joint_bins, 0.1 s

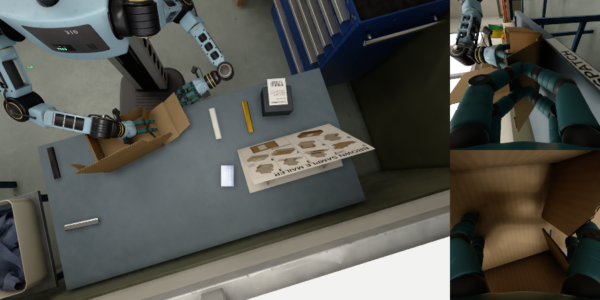R joints 49 5 -74 91 -121 84 145, 350 122 36, -11 29 -95, -35 88 31, 112, tips 19 -66 131, 19 67 131, -19 66 131, -19 -66 131. L joints -47 11 44 113 113 -95 -103, 225 296 80, 44 -87 -22, -4 22 -97, 0, tips 18 4 130, 19 -7 130, -19 -5 131, -19 5 131. Torso joints 704. Base. Camera 570 475 1110, -13 0 -99, 2 100 0

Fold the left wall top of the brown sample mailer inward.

128 128 128 128 128 128 128 255 128 128 128 128 128 128 128 128 128 128 128 128 129 130 127 135 126 132 138 0 128 128 128 128 128 128 128 128 128 128 128 128 128 128 128 128
